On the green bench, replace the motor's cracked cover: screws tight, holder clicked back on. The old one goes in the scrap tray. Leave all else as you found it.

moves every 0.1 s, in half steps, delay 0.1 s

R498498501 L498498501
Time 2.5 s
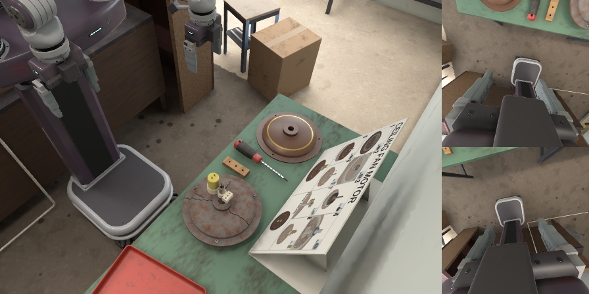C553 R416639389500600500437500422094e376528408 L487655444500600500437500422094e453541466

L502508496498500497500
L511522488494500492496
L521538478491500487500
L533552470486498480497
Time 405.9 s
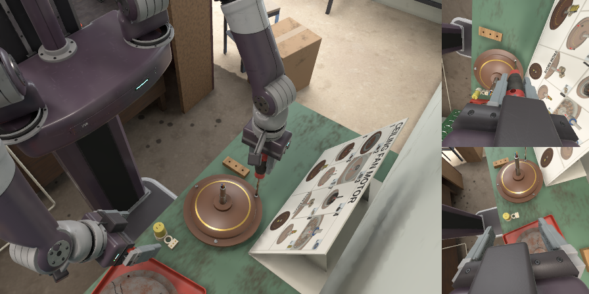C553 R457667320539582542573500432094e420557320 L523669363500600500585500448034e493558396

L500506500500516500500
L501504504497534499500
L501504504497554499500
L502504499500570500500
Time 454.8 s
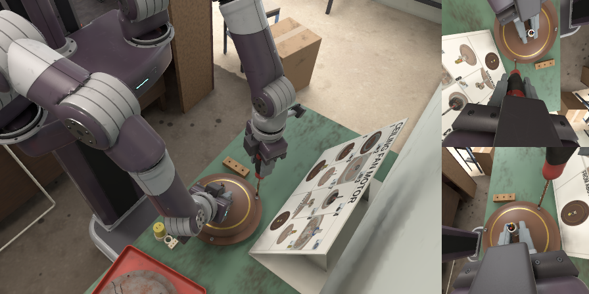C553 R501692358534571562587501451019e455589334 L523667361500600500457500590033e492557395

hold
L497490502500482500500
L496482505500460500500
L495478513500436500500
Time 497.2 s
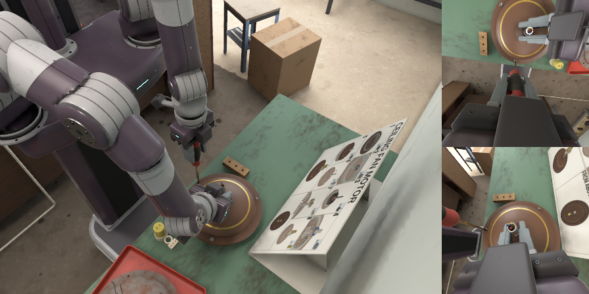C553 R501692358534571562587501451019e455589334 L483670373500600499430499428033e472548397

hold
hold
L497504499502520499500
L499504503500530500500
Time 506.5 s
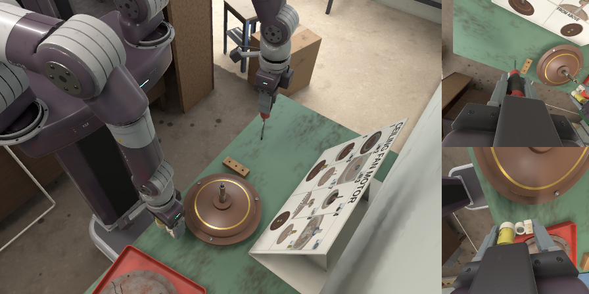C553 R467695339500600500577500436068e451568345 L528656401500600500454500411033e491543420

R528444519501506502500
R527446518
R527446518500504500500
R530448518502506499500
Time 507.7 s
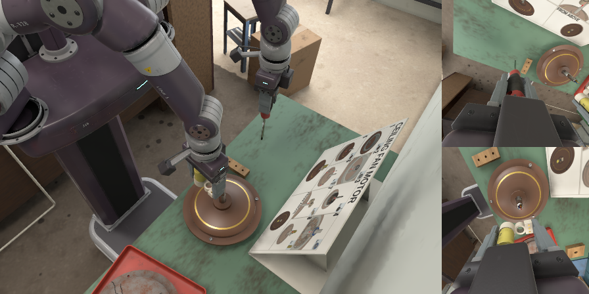C553 R493671354499600500568501427068e453558359 L528657401500600500454500411033e491543420

R524510517
R510506508
R501500502
R497498499
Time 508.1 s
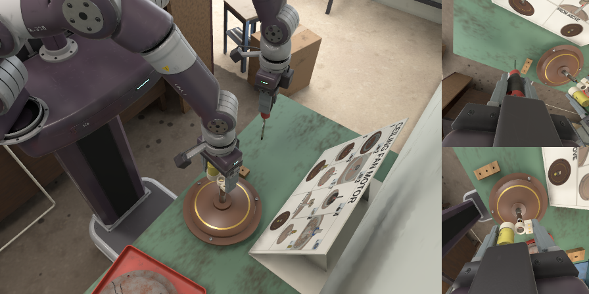C553 R498672357499600501568501426068e455560360 L529657401500600500454500411033e491543420

hold
hold
hold
R498504501
R500512500
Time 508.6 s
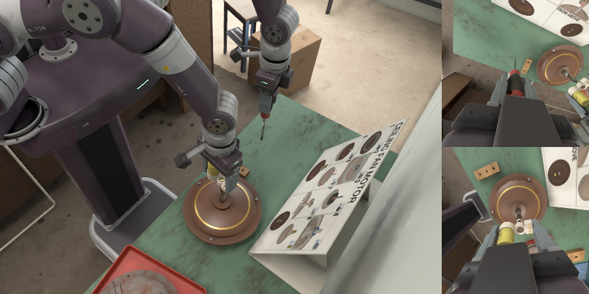C553 R498673357500600501568501426068e455561361 L528657401500600500454500411033e491543420

R500518500
R497518499
R497512499
hold
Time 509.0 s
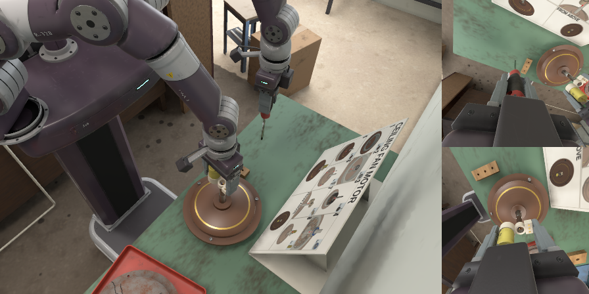C553 R498677357500600501568501426068e457564360 L529657401500600500454500411033e491543420

hold
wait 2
R497500499
R498504501
R498508501
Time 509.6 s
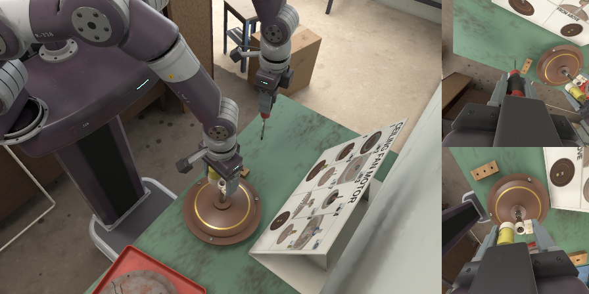C553 R498677357500600501568501426068e457564360 L528657401500600500454500411033e491543420

R497510499
R497512499
R496514501
R496518501
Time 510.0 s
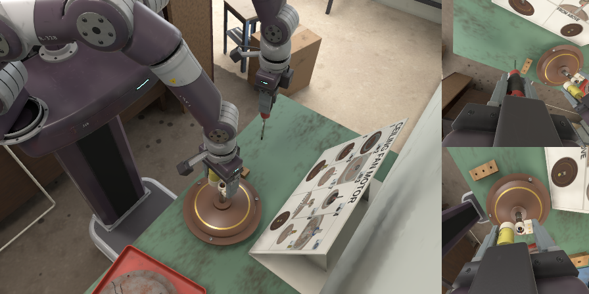C553 R498680357500600501568501426068e458566360 L528657401500600500454500411033e491543420

R497518499
R497518499
R496516501
R496508501
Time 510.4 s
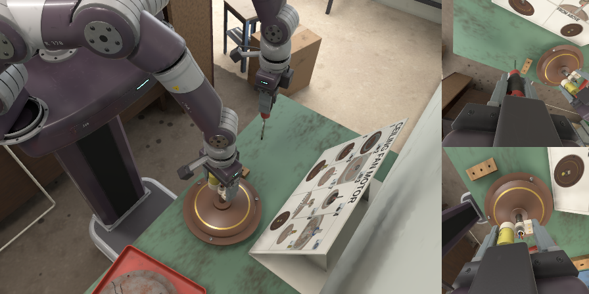C553 R498685357499600501568501426068e460569360 L529657401500600500454500411033e491543420

hold
R497498499
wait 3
R497502499
R497508499
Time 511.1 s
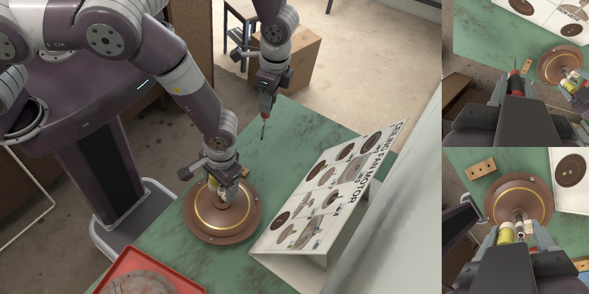C553 R498685357500600501568501426068e460570360 L528657401500600500454500411033e491543420

R496510501
R496508501
R496506501
R494508502
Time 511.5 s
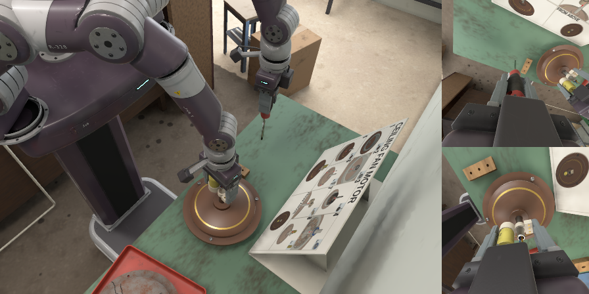C553 R498687357500600500568500427068e460571360 L528657401500600500454500411033e491543420

R494512502
R496514501
R496514501501500502500
hold
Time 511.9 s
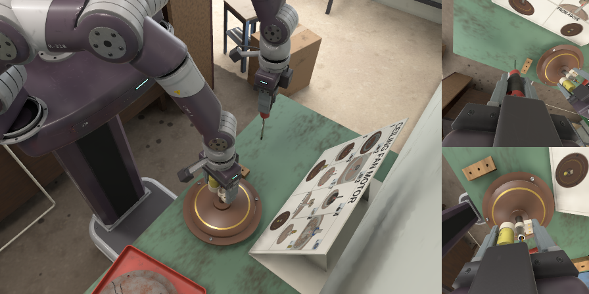C553 R498687357500600500568500427068e461571360 L528656402500600500454500411033e492543420

hold
R496510501
R496506501
R497502502
R497498502
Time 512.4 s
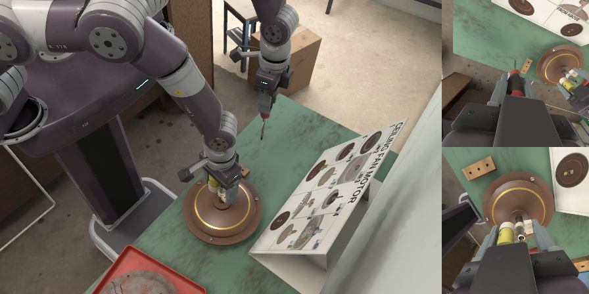C553 R498687357500600500568500427068e460571360 L528657401500600500454500411033e491543420

R497494502
hold
R497492502
hold
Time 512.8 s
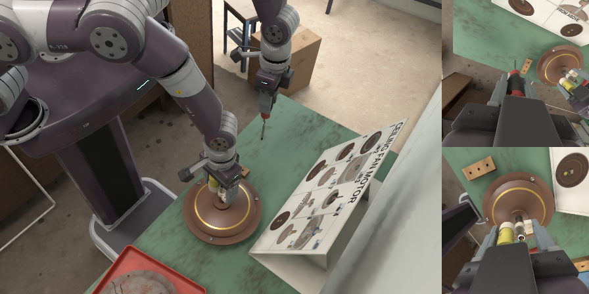C553 R498686357500600500568500427068e460571361 L529657401500600500454500411033e491543420

hold
hold
hold
hold
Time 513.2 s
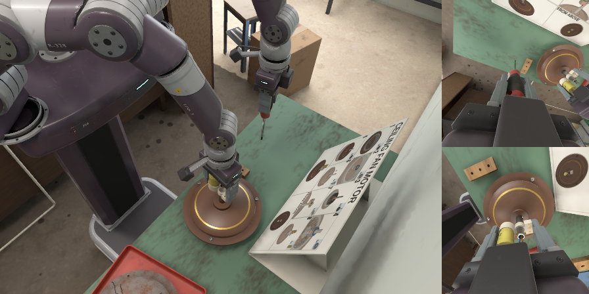C553 R498686357500600500568500427068e460570361 L528657401500600500454500411033e491543420

R494500499
hold
hold
hold
R497492499
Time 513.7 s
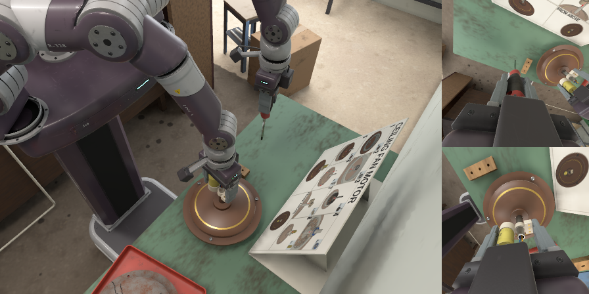C553 R498686357500600500568500427068e460570360 L528657401500600500454500411033e491543420

R499484498
R499478498
R497478499
R498484501
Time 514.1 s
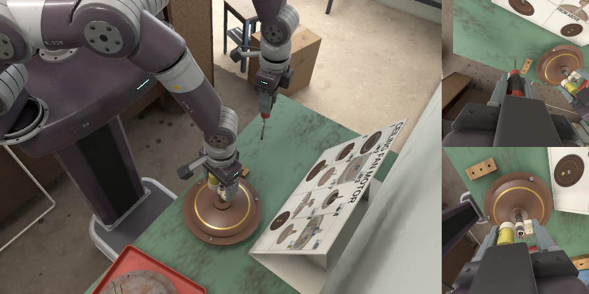C553 R498683357500600500568500427068e459568360 L528657401500600500454500411033e491543420

R498492501
R497502499
R497510499
R497516499
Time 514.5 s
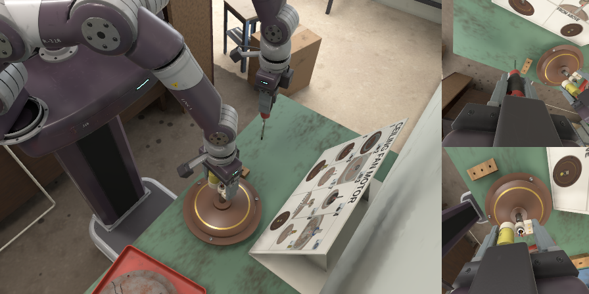C553 R498683357499600500568501427068e459568360 L528657401500600500454500411033e491543420

R496516501
R496514501
R497512499
R497512499
